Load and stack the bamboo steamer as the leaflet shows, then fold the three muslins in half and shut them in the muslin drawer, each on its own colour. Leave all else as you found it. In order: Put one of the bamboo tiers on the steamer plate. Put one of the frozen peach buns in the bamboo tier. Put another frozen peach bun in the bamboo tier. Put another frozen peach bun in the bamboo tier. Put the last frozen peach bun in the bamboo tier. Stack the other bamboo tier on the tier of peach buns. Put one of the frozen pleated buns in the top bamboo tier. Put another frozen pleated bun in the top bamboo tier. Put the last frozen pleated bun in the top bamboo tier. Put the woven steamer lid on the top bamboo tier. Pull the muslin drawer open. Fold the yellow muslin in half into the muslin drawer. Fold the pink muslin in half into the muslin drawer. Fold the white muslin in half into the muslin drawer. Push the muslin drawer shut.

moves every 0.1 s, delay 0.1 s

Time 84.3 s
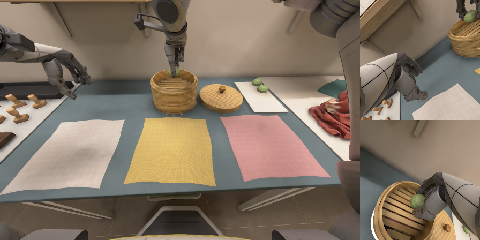C546 R491552368500600499505501600041t514521634i526578635m507578635r489546560e574497319 L421550334500600509500509400055t513485634i524414636m507414635r489413631e353516251 E500546

R481519495
R489523496
R496523497
R499518498
R501512499
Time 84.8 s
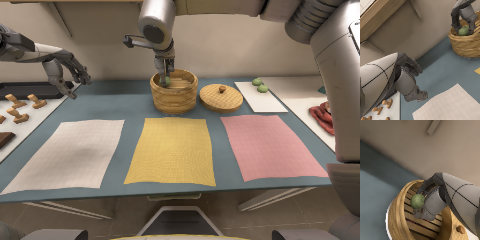C546 R485562366500600500505500600041t514521634i526578635m507578635r489546560e569501322 L421550334500600509500509400055t513485634i524414636m507414635r489413631e353516251 E500546

R502507499
R502503499
hold
hold
hold
Rt501506499i500497499m500497499
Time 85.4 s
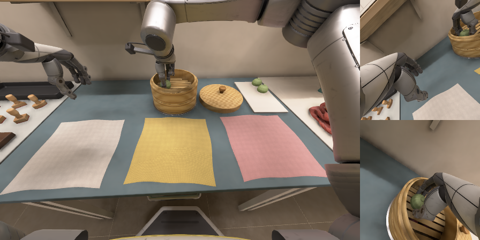C546 R485565366499600500505500600041t514521634i526578635m507578635r489546560e569502323 L421550334500600509500509400055t513485634i524414636m507414635r489413631e353516251 E500546

Rt500501500i500499500m500499500
Rt500499500i500501500m500501500
hold
Rt500499500i500501500m500501500
Ri500502500m500501500
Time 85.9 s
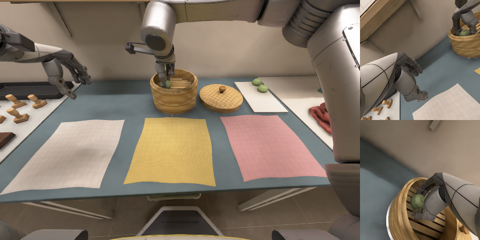C546 R485565366499600500505500600045t513519634i526579635m507580636r489546560e569502323 L421550334500600509500509400055t513485634i524414636m507414635r489413631e353516251 E500546

Rt499495500i500505500m500505500r500500501
Ri500507500m500507500r500498505
Rr500499506
Rt500499500r500499506
Rt500501500r500499506
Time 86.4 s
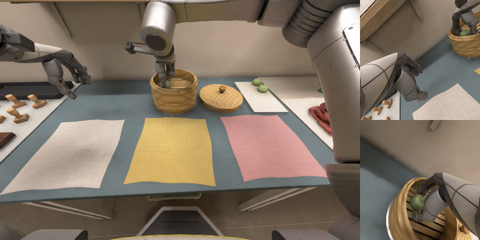C546 R485565366499600500505500600056t513514634i526586635m507587636r489545566e569502323 L421550334500600509500509400055t513485634i524414636m507414635r489413631e353516251 E500546

hold
Rr500499503
hold
hold
R501495499t500498500i500502500m500502500
R501489499
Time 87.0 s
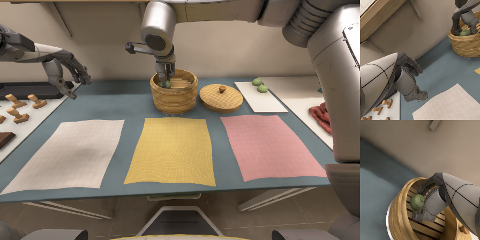C546 R485565366499600500505500600056t513515634i526587635m507587636r489543571e569502323 L421550334500600509500509400055t513485634i524414636m507414635r489413631e353516251 E500546

R501479499
R504472500500501500500
R519471503500505500500
R536477506500509500500
R549488507500513500500e528492490
